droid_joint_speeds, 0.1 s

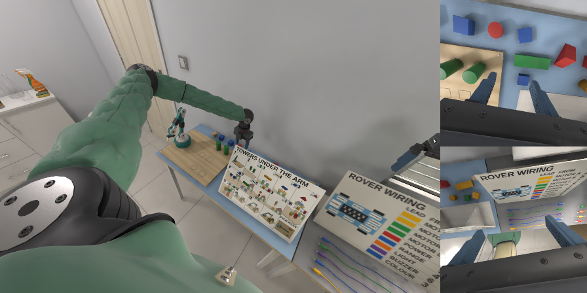R joints 74 61 -62 122 90 -106 60, 645 -302 1157, 0 0 -100, 0 -100 0, 110. L joints 92 48 -118 98 87 -64 40, 779 306 856, 0 0 -100, -18 -98 0, 61. Torso joints 748. Base. Head 33 44. Camera 134 44 1511, 60 39 -70, 55 -84 -1

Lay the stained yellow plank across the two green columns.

[-0.07, 0.02, -0.03, 0.01, -0.07, 0.07, -0.02, 0.00, -0.15, -0.31, 0.16, -0.13, -0.04, -0.07, -0.47, 0.45, 0.055, 0.000, 0.000, 0.00, 0.00, 0.00]
